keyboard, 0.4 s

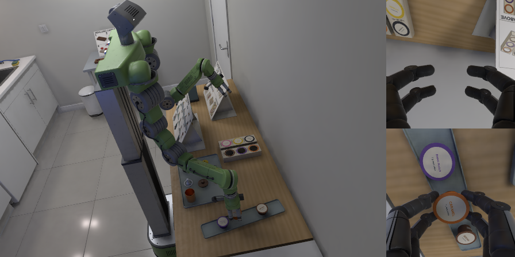R 27 1138 765, 7 100 0, 2 0 100, 34, tips 18 -26 146, 18 25 146, -18 25 146, -18 -24 146. L 75 911 1501, 49 86 13, -26 0 97, 46, tips 19 31 131, 18 -31 131, -18 -31 131, -18 31 131. Base. Camera 1203, -9 61 78, 99 15 0

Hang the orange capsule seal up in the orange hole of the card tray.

R> d19 r24 w55 x1
